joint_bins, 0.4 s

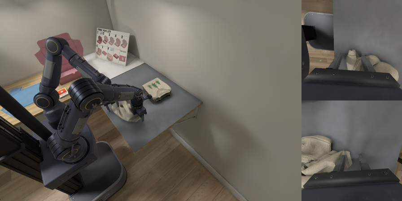R joints -3 34 0 100 -26 50 20, 476 -205 825, 0 0 -100, 0 -100 0, 42. L joints -24 41 13 107 -34 50 -28, 381 -6 824, 0 0 -100, 100 0 0, 61. Torso joints 430. Base. Camera 225 -729 1582, 38 57 -73, 79 -61 -7

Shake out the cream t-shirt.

128 131 127 129 127 124 129 98 128 132 126 129 126 124 130 140 128 128 128 128
